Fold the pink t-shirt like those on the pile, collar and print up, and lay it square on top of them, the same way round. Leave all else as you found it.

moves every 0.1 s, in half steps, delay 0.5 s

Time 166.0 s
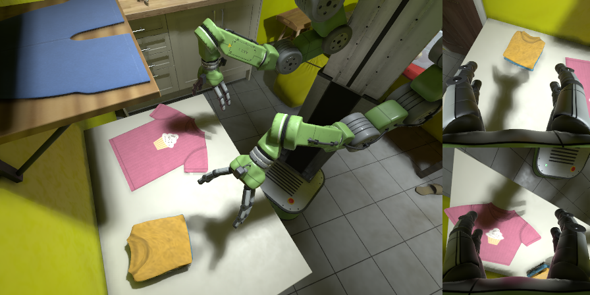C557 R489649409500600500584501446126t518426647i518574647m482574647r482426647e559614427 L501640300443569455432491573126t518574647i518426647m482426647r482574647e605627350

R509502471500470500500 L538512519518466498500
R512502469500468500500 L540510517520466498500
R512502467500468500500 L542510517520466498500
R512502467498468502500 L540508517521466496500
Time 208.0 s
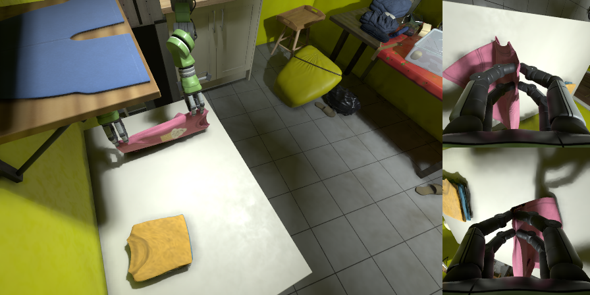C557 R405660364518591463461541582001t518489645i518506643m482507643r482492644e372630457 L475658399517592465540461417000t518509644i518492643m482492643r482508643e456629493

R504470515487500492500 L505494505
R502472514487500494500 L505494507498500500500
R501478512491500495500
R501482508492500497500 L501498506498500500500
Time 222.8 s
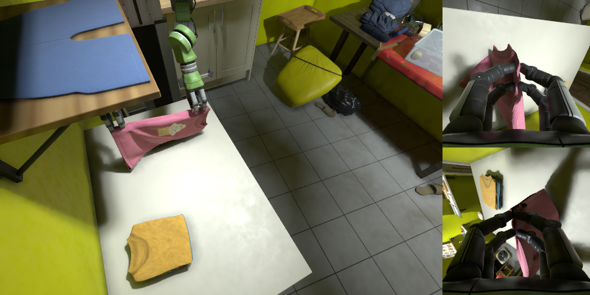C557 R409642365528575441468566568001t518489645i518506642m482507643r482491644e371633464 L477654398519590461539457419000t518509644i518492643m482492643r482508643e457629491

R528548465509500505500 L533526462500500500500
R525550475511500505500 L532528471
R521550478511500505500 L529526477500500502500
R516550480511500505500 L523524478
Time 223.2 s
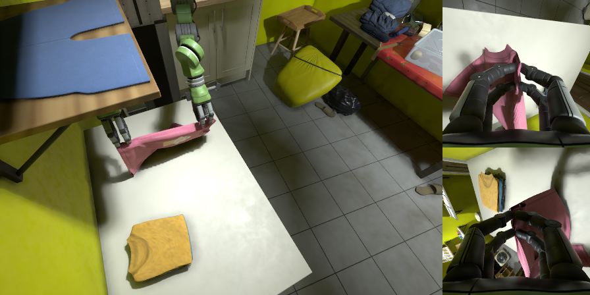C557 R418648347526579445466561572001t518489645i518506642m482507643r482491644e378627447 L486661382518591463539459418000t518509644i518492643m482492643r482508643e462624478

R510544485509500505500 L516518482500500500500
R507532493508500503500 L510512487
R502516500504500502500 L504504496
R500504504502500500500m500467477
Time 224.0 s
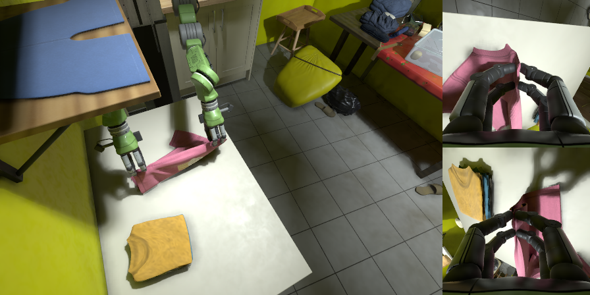C557 R426668336520589458462546580001t518489645i518506643m482507643r482492644e385620434 L496671370517592465540461417000t518509644i518492643m482492643r482508643e467618468

hold
hold
R500496504
hold
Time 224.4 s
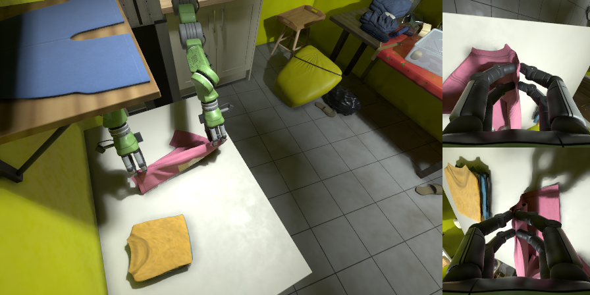C557 R426668336520589459462546580001t518489645i518506643m482507643r482492644e385620434 L496671370517592465539461417000t518509644i518492643m482492643r482508643e467618468

R499498506 L499498506 B501500500
R497498510 L497498510 B503500500
R494498513 L496498514 B506500500
R494498515 L494500515 B508500500
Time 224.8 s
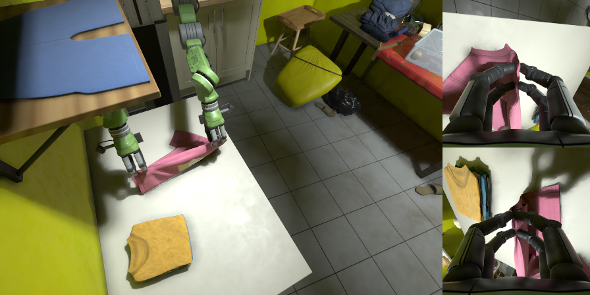C557 R426668336520589459462546580001t518489645i518506643m482507643r482492644e385620434 L496672370517592465539461417000t518509644i518492643m482492643r482508643e467618468

R492500517 L494500519 B510500500
R491500521 L491500523 B511500500
R489498527 L489498527 B513500500
R488498531 L487498529 B514500500
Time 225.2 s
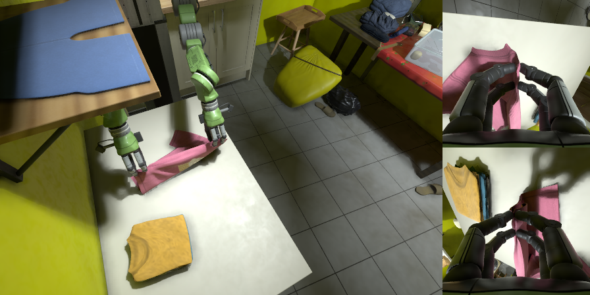C557 R426668337520589459462546580001t518489645i518506643m482507643r482492644e385621434 L496671371517592464539461417000t518509644i518492643m482492643r482508643e467619468

R486498531 L486498531 B516500500
R486500531 L488498531 B516500499
R486498531 L486500533 B517500499
R486500533 L486500533 B517500500
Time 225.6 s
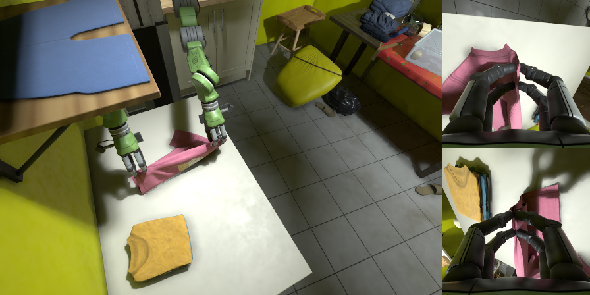C557 R426668337520589459462546580001t518489645i518506643m482507643r482492644e385623434 L496671370517592464539461417000t518509644i518492643m482492643r482508643e468622468

R486498531 L486500533 B517500500
R486500531 L486500531 B516500500
R487496529 L487498529 B515500500
R489498529 L489498527 B513500500
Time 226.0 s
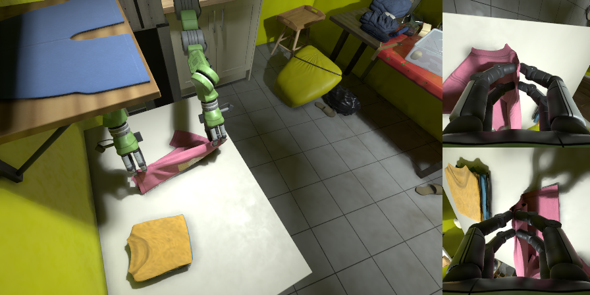C557 R426668337520589459462546580001t518489645i518506643m482507643r482492644e385627434 L496671370517592464539461417000t518509644i518492643m482492643r482508643e469626468

R491498525 L491498525 B512500500
R491500523 L491498523 B511500500
R492498517 L494498519 B509500500
R494500513 L494500513 B507500500
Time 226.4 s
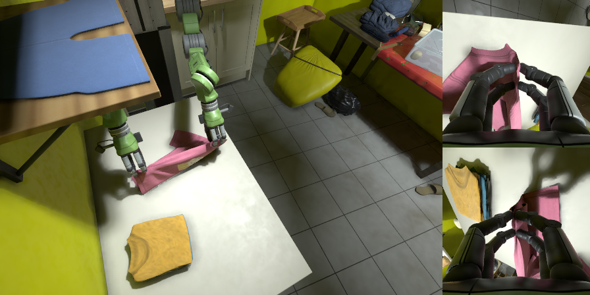C557 R426668336520589459462546580001t518489645i518506643m482507643r482492644e385630433 L496671370517592464539461417000t518509644i518492643m482492643r482508643e470629467

R497496510 L497498510 B505500500
R497498508
hold
L498498504
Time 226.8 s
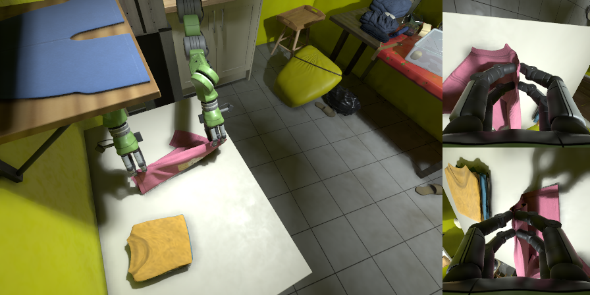C557 R426668337520589459462546580001t518489645i518506643m482507643r482492644e386631432 L496671370517592464539461417000t518509644i518492643m482492643r482508643e470631467

hold
hold
hold
hold
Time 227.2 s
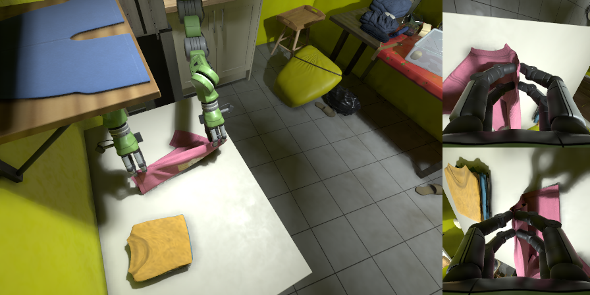C557 R426668336520589459462546580001t518489645i518506643m482507643r482492644e386632432 L496671370517592465539461417000t518509644i518492643m482492643r482508643e471631467

hold
hold
hold
hold
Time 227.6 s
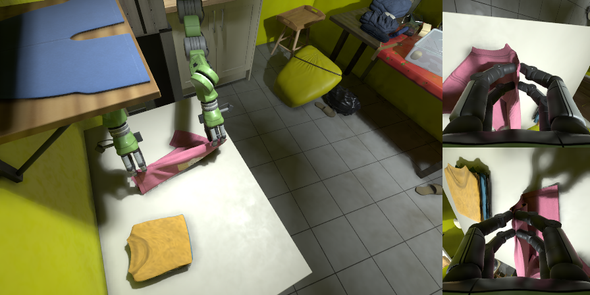C557 R426668336520589459462546580001t518489645i518506643m482507643r482492644e386632432 L495671370517592465539461417000t518509644i518492643m482492643r482508643e470631467

R500496502e502504496 L500496502e500504496
Re503510494 Le501510494
Re503514494 Le501514494
Re503518492 Le501518492
Re503520490 Le503522490
Re505522489 Le503522490
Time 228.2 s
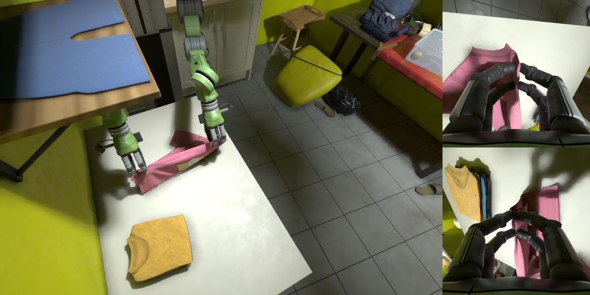C557 R426668337520589459462546580001t518489645i518506643m482507643r482492644e386632432 L495671370517592465539461417000t518509644i518493643m482492643r482508643e471632467

Re505520489 Le503518490
Re505518491 Le503516490
Re505514491 Le503514490
Re505512493 Le503512492
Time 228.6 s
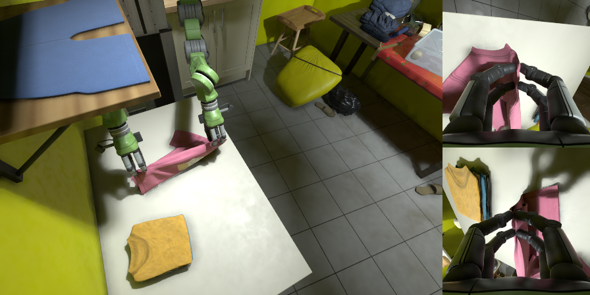C557 R426668337520589459462546580001t518489645i518506643m482507643r482492644e386636431 L495671370517592465539461417000t518509644i518493643m482492643r482508643e471635466

Re503510492 Le503510492
Re503508494 Le503508494
Re503506494 Le503506494
Re503506494 Le503506494
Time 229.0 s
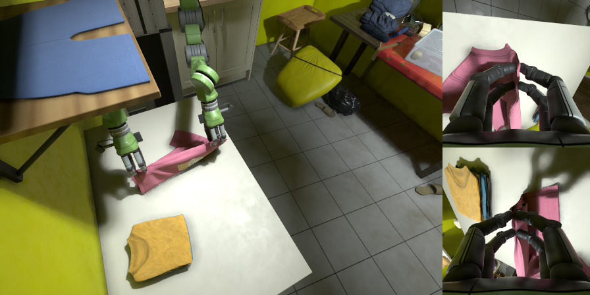C557 R426668337520589459462546580001t518489645i518506643m482507643r482492644e387640430 L495671370517592465539461417000t518509644i518493643m482492643r482508643e471639464

Re503506494 Le503506494
Re503504494 Le502504496
Re502502496 Le502502496
Re502502496 Le502502496
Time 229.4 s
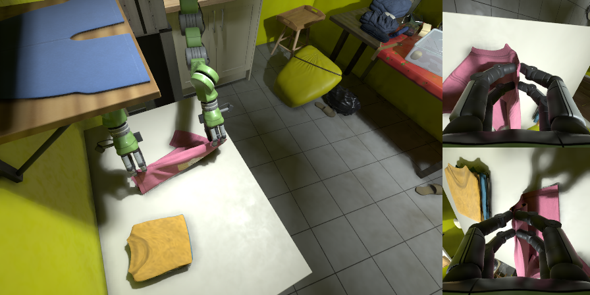C557 R426668336520589459462546580001t518489645i518506643m482507643r482492644e387642429 L495671370517592465539461417000t518509644i518493643m482492643r482508643e471641464

Re502502496 Le502502496
Re502502496 Le502502496
Re502502496 Le502502496
Re502502496 Le502502496
